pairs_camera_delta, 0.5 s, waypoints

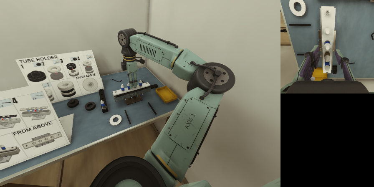R -54 -68 585, 0 73 68, -40 -63 67, 48. Base. Head -16 43. Camera 493, 0 -73 -68

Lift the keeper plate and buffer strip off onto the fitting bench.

position x=+0 y=+29 z=+27 rotation rx=+0.0 ry=+0.1 rz=+0.1 | base forward=+0 left=+0 turn_left=+0.0
